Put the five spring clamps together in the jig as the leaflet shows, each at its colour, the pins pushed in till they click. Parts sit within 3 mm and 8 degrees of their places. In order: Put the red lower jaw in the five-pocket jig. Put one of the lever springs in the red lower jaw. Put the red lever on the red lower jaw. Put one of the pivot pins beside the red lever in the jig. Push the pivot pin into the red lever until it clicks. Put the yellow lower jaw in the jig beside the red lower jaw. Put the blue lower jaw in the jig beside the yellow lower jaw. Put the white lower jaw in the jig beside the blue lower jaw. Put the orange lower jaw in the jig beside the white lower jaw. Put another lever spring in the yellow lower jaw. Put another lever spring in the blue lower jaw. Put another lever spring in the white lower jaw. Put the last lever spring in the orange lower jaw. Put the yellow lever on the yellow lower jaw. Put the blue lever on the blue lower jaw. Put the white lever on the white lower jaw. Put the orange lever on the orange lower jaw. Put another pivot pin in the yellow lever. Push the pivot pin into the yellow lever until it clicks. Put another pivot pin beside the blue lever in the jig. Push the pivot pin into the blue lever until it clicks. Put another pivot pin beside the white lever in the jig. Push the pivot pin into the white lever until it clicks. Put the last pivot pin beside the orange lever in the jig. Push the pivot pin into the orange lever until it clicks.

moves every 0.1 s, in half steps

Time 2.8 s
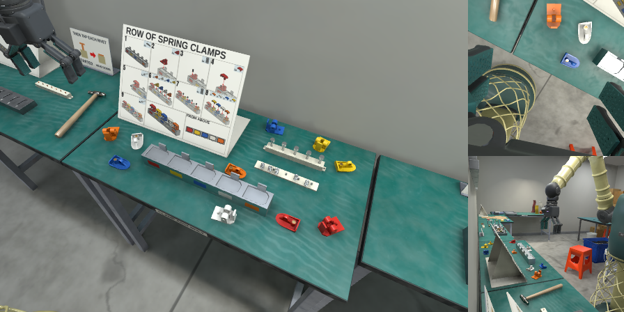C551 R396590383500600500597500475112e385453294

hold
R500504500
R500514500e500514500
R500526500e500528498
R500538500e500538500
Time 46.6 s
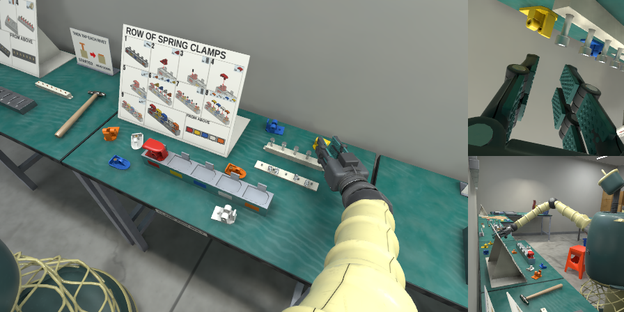C551 R566636366495525597400500495028e502554236

R498508500
R498516500
R498520502
R498520502
R498516502
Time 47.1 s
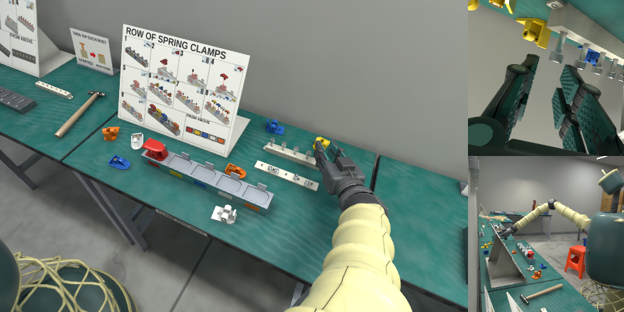C551 R565641366495525597400500495028e503557236

R498510500
R498504500
hold
hold
R498498500500500500478
hold
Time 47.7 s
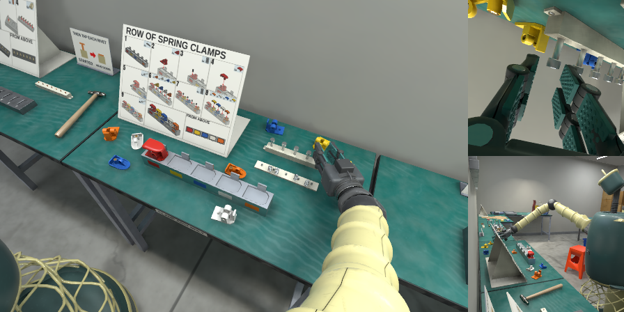C551 R565642366495525597400500495025e504558236

hold
hold
hold
hold
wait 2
R498488502
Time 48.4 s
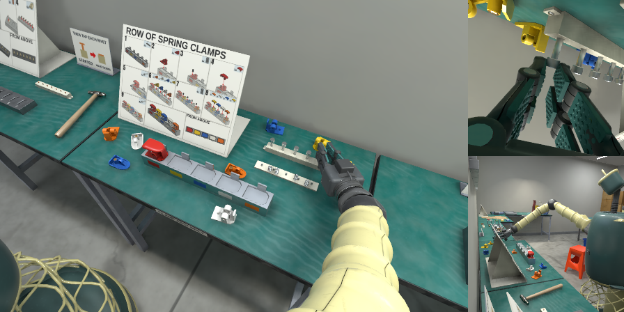C551 R565642366495525597400500495012e504558236

R498476502
R498466502
R495464503
R478462499492488499500
R455464493484472498500
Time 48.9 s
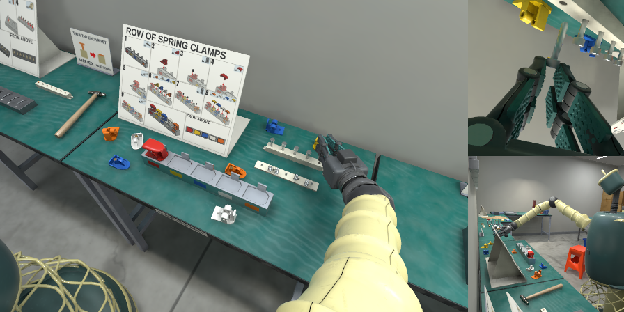C551 R562633365489529595401501488012e501551236

R427466491475454494500
R407470489465442489500
R397476488462436486500
R395482486464434482500e450422599
R395488488467434479500e447430595
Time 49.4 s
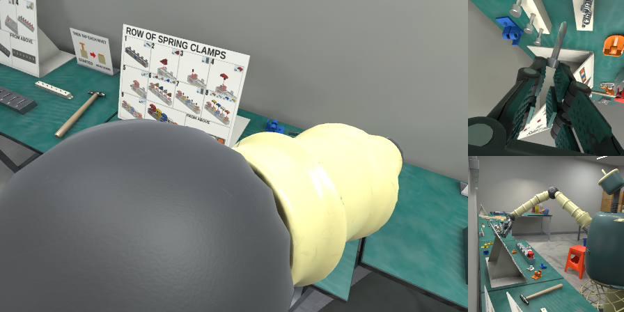C551 R536627362451558565421502438012e490529256

R392492489470434475500
R388494489472434471500
R386496488477436468500
R386498488481436465500
R386500490486434463500
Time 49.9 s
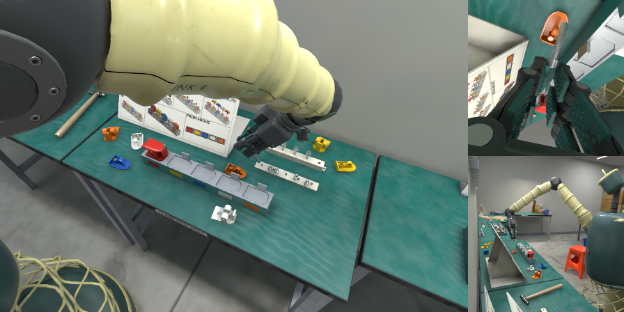C551 R506626359448584518470502405013e471510275

R388506491490434462500
R388512489494436463500
R389514487498438463500
R389514485504438462500
R387516482510438463500e399444498
